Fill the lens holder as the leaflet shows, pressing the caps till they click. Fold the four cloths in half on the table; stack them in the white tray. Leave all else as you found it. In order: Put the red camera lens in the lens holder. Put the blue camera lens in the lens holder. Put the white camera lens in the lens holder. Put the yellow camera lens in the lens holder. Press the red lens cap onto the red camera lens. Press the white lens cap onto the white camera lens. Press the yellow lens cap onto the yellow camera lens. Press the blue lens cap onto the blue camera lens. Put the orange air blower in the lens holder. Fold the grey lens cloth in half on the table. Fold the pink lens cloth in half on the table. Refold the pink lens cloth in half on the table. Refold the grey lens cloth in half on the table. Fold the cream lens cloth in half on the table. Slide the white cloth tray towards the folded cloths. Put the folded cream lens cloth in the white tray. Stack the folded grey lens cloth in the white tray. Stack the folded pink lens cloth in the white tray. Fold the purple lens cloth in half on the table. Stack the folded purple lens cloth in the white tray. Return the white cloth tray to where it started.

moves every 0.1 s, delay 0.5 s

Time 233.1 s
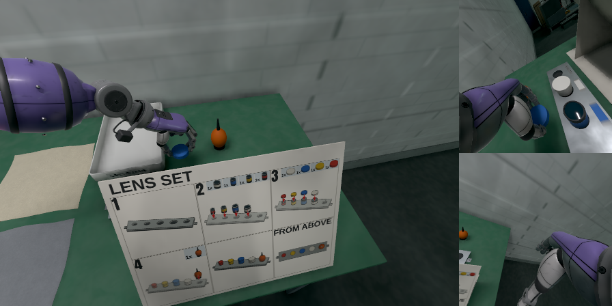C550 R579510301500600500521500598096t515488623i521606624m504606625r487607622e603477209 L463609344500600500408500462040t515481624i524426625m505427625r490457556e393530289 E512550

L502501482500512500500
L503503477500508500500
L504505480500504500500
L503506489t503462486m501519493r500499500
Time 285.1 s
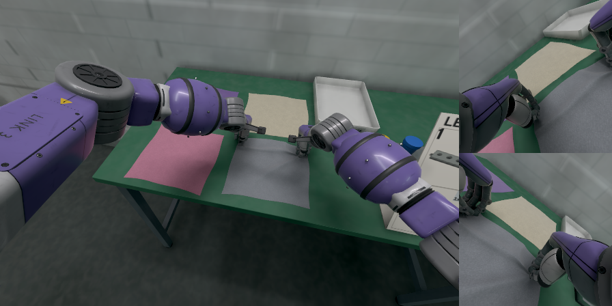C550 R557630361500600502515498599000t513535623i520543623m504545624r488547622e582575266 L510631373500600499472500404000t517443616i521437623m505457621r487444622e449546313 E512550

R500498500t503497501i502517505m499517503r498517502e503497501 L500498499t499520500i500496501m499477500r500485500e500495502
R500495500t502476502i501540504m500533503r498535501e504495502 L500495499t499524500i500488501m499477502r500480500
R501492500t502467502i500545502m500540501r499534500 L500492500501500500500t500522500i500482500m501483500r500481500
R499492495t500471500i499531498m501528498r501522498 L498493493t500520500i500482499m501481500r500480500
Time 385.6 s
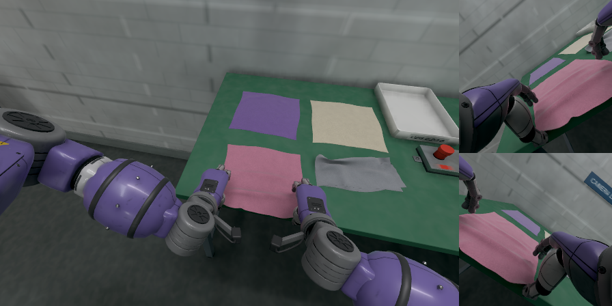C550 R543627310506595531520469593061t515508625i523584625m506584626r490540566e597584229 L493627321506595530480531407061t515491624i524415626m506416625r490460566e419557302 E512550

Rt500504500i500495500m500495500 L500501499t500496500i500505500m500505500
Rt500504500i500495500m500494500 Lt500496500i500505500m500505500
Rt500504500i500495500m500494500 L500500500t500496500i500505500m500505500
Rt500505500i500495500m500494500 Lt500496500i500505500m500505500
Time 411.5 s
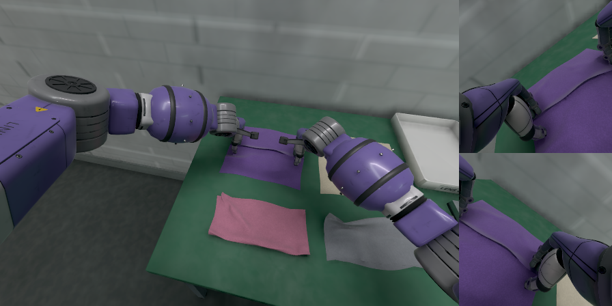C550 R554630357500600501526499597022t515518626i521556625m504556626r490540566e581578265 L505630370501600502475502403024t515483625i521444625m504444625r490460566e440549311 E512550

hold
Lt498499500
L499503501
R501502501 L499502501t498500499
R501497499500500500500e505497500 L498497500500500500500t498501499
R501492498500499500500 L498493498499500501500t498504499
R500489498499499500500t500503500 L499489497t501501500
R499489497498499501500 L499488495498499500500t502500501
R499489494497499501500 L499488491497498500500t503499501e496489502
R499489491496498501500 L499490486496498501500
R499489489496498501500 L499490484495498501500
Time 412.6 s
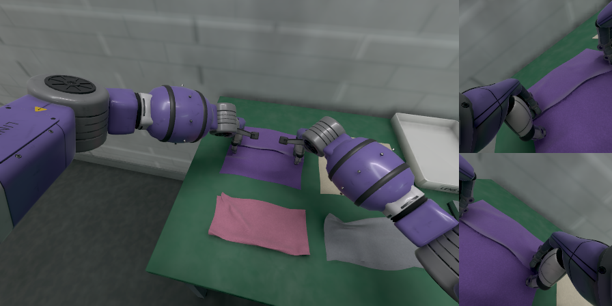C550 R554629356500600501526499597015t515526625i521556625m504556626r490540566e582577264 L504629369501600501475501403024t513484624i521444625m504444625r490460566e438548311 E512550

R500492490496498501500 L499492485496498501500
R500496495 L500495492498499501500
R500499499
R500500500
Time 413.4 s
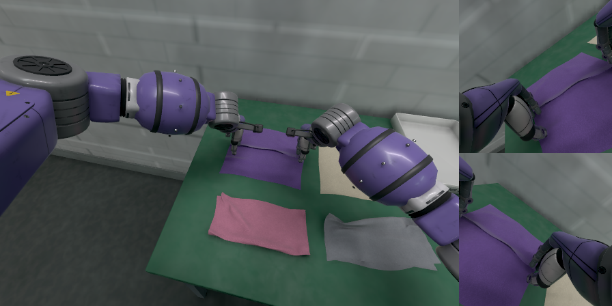C550 R553621351498600494521507597013t515528625i521556625m504556626r490540566e586574264 L504621361499600494479493403025t516485625i521444625m504444625r490460566e435543312 E512550

B462497500
B450496500
B443495500
B441495499
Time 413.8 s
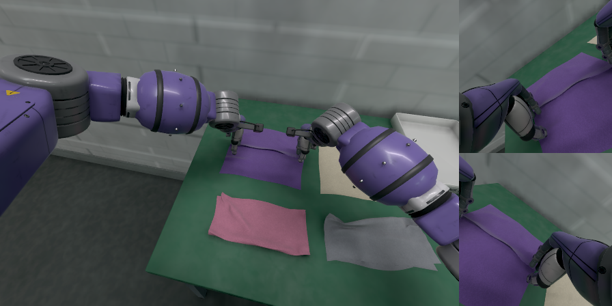C550 R553621350498600493521507597013t515528625i521556625m504556626r490540566e586574262 L504622361499600493479493403025t516485625i521444625m504444625r490460566e435542310 E512550

B442495499
B447496500
B457496500
B469497500
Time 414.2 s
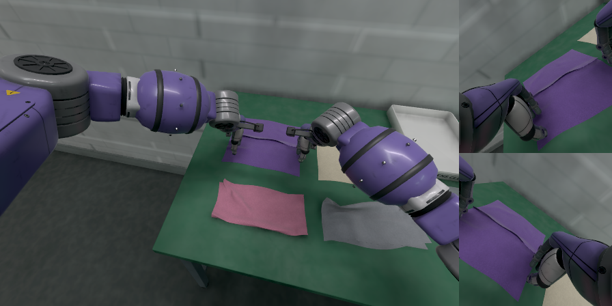C550 R553621350498600493521507597013t515528625i521556625m504556626r490540566e586574260 L504621361499600493479493403025t516485625i521444625m504444625r490460566e435543308 E512550

B483499500
R501502503499500500500
hold
hold
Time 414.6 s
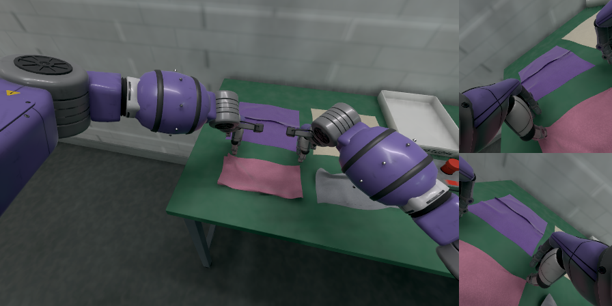C550 R553621351498600494521507597013t515528625i521556625m504556626r490540566e586574262 L504621361499600494479494403025t516485625i521444625m504444625r490460566e435543310 E512550

hold
hold
hold
hold
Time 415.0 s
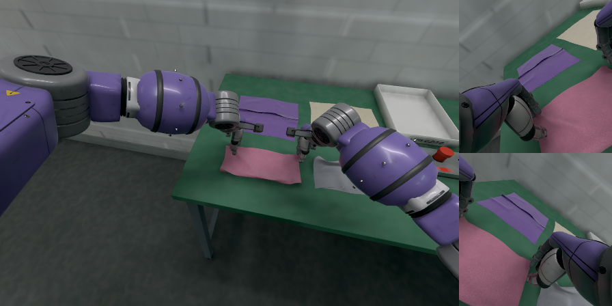C550 R553621351498600493522507597013t515528625i521556625m504556626r490540566e586574264 L504621361499600494479494403025t516485625i521444625m504444625r490460566e435543312 E512550

hold
hold
R495502491t500504499i502506500m502506500 L497502490t499489500i502489500m502488500
R490504482t500498499i502512500m502512500 L495504481t499495500i503483500m502483500
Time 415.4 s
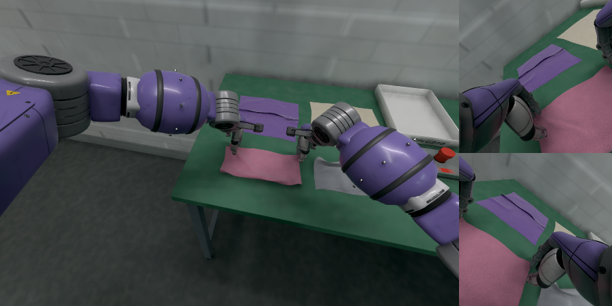C550 R553621351498600493521507597013t515528625i521556625m504556626r490540566e586574264 L504621361499600493479493403025t516485625i521444625m504444625r490460566e435543312 E512550

R489505477t500492499i502517500m502516499 L493505477t499502500i502479500m503479500
R489504478t500485500i501518500m501518500 L494504478t500512500i501480500m501481500
R489505478t500483500i501518500m500518500 L494505477m501487500
R488505478 L495504478e492500497
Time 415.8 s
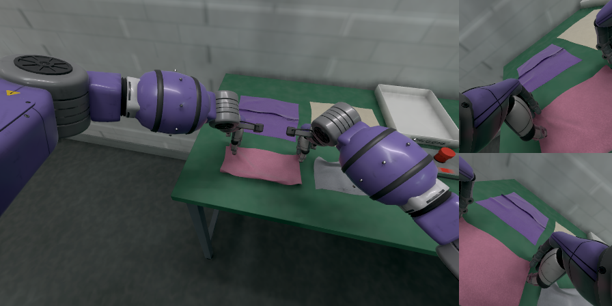C550 R553621350498600493522507597013t515528625i521556625m504556626r490540566e586574263 L504621361499600493479493403025t516484625i521444625m504444625r490460566e434543311 E512550

R488505478t500493500 L495504478e493500498
R489504480m500502500 L494505480
R494506488 L496508487499499501500
R498507496 L499507495
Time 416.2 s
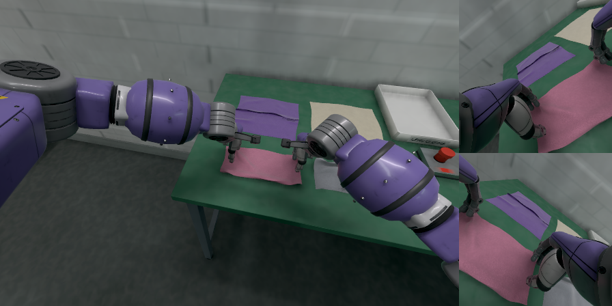C550 R548623341498600493521507597041t515519624i524575625m506575625r490540566e588578258 L501623351499600494479494403051t515486625i523420625m506420625r490460566e428544310 E512550

R500508499 L500508499
R500508500 L499507500
R500507500 L499507499
R500507499 L500507499
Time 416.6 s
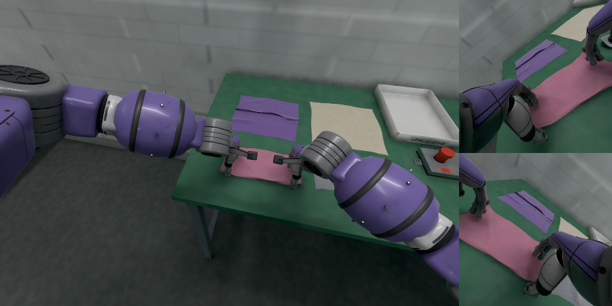C550 R544625332498600493521507597060t515509624i524584625m506584625r490540566e589580254 L499625342499600494479493403059t515490625i524416625m507416625r490460566e426545309 E512550

R500505497 L500504496
R499502494 L499502493
R499501492 L499502492
R499501492m500499500 L498502491
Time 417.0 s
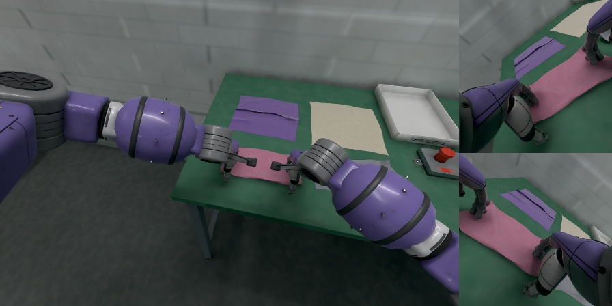C550 R543628331498600493522507597060t515509624i524584625m506584625r490540566e588581253 L498629341498600493479493402059t515490625i524416625m507416625r490460566e426547308 E512550

R499502492 L498502491
R498502492m500498500e504499496 L497502491
R498502491 L497502491
R498502491 L497502491m499501500
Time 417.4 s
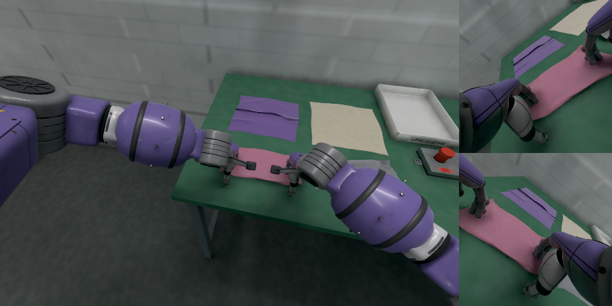C550 R543629330498600493521507597060t515509624i524584625m506585625r490540566e588582251 L498630340498600494479493402060t515490625i524415625m507415625r490460566e426548308 E512550

R498501491 L498501491
R498501491 L499501491m499502500
R498501491 L498501491e499498500
R498501492m500498501 L498501492
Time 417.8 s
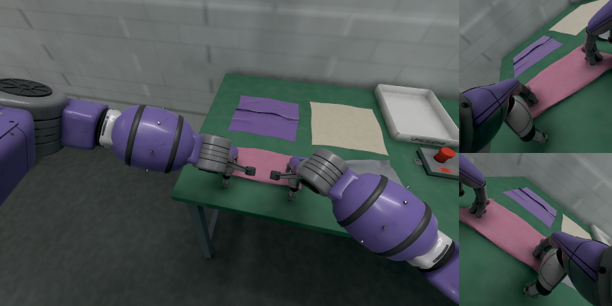C550 R543630327499600494521506597060t515509624i524584625m506585625r490540566e590582250 L497630336498600494479494402060t515490625i524415625m507415625r490460566e424549307 E512550

Li501501500
R499501498 Li501502500m501501500
hold
Lm501501501
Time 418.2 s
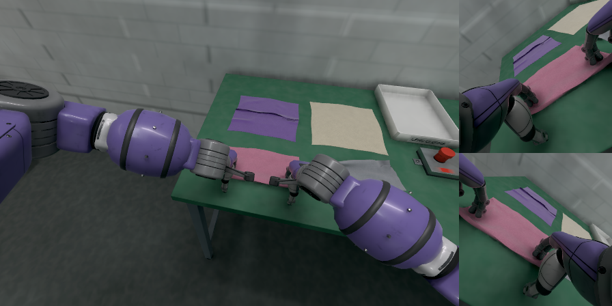C550 R542630323498600494521507597060t515509624i524584625m506585625r490540566e591583248 L497630333498600494479493402060t515490625i524415625m506415625r490460566e423549307 E512550

Rm501498500 L500501499m500500501
hold
Li499500500
hold
Rm500499500 L500502500
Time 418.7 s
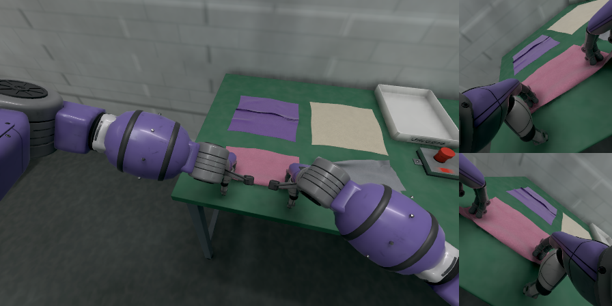C550 R541630322499600494522507597060t515509624i524584625m507584625r490540566e591583247 L496630332498600494480493402059t515490625i524417625m506416626r490460566e423549307 E512550

R500502503 L501502503i500499500
R501501506 L501502505
R502501508 L501502507m500498500
R502501509m500502500 L502501508
R502501508m499503500 L502501509m501496500
R502501508i499501501 L502501509i500498500m501496500
R502501508m499503501 L501501508
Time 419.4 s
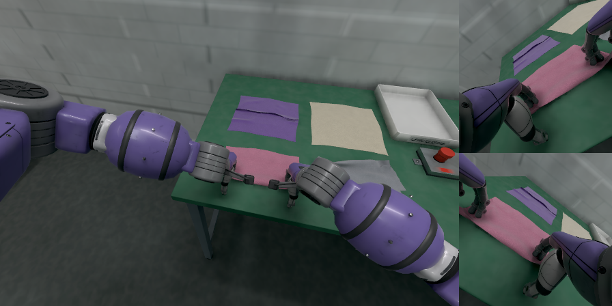C550 R542630323499600493522507597058t515509624i524584625m507582625r490540566e590583248 L497630333498600493479493402058t515490625i524417625m506419625r490460566e423549307 E512550

R502501508i499502501m500503501 L502502508m500497501
R502501508i500504500 L501502509i500497501
R502502508500500500500 L501502509
R501502508 L501502508m499497501
